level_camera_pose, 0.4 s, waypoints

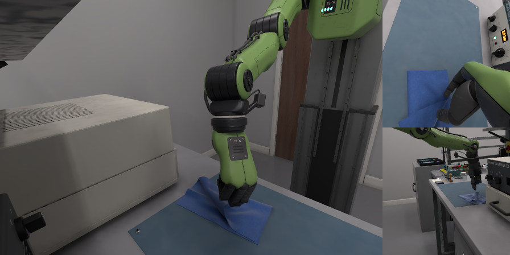R 62 262 338, -20 91 37, 22 41 -89, 16, tips 15 25 124, 15 69 126, 6 44 74, -10 40 66. Camera 1182, -2 32 95, 100 7 0
R515565335480591537522541411016t500500500i500500500m500500500r500500500

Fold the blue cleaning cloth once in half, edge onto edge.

R517567336459588523556544430015r500500501
